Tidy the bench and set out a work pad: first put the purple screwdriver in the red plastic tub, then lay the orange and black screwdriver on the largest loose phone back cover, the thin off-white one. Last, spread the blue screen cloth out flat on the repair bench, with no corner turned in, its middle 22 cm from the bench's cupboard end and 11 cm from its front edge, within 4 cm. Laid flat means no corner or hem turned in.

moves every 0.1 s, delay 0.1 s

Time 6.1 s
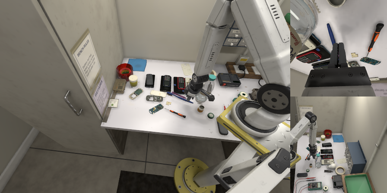C552 R563655367497599510458508410001

R463471527506474503500
R465478527506473501500
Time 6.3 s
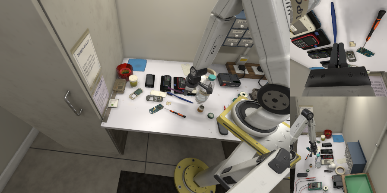C552 R555647373492599513474511404001

R474486520504480499500
R484492512503488499500
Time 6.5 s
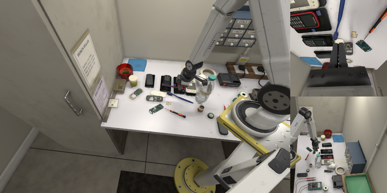C552 R548643378490598516493515401001

R489495508503492499500
R490495508503493499500
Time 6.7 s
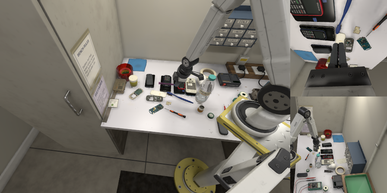C552 R545642380489598517501517401001

R490495508503493498500
R490495508503493498500
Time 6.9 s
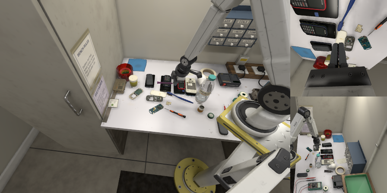C552 R543640382489598518506519402001

R490495508503492499500
R483492514504487498500
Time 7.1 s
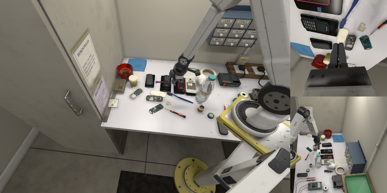C552 R541639384489598520512521403001

R472487523507480495500
R464485529510475492500
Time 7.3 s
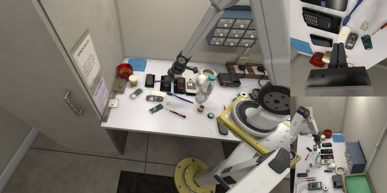C552 R537637387489597522523524406001

R462486531512474490500
R461488533513475489500
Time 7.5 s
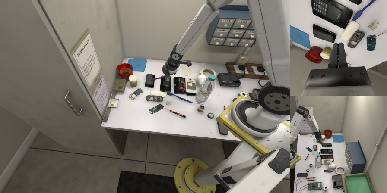C552 R529634394491596528543529414001

R460489534514477489500
R459491535516478488500
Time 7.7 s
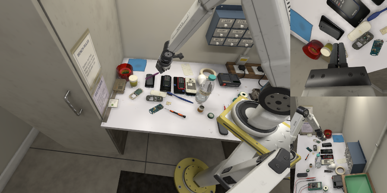C552 R520632401493593536560533427001

R457493536517479487500
R456494537518480487500
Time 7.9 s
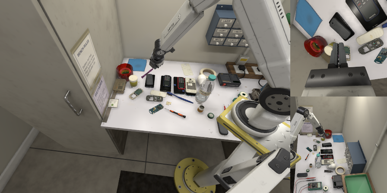C552 R511630408495589546574534442001

R455496538520481487500
R454497538522483488500
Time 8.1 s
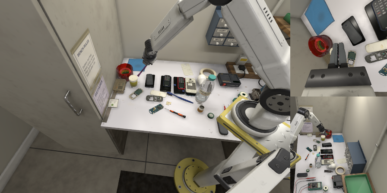C552 R502629416496582557584533458001

R454497539523485488500
R454497538524487490500
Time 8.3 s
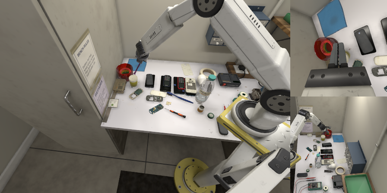C552 R492628425495572569592531474001

R456497536524488491500
R464497529521491494500
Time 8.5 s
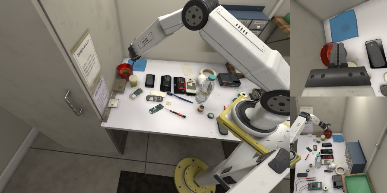C552 R482627433493559580595527488001

R474498521516494497500
R485499513510497499500
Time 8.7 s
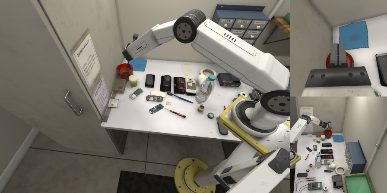C552 R475627438490548587597524497001

hold
R499500501
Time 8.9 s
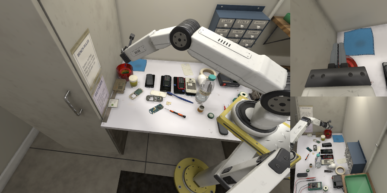C552 R472626441489542590597524501001

hold
hold
R500506500
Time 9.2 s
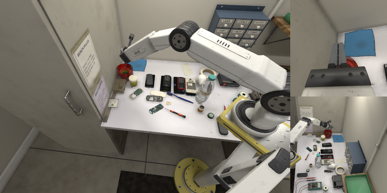C552 R472626441489542590597524501001

R500514500
R500522498
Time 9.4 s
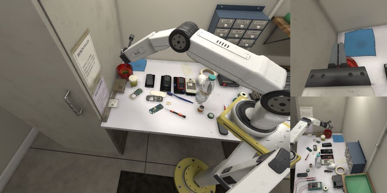C552 R472629441489542590597524500001

R499526497500499499500
R497528495
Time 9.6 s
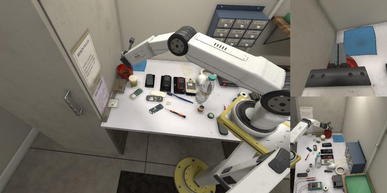C552 R472635440489542590597523501001

R496526493500500500500
R497522492
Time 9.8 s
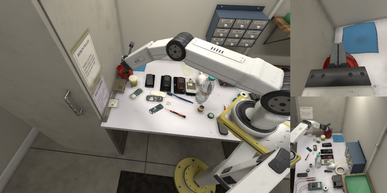C552 R471640439489542590597523501001

R497517493
R498511495
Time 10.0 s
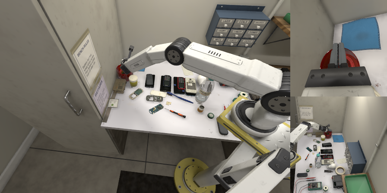C552 R470644437489542590597523501001

R498505497500500500529
R499503498
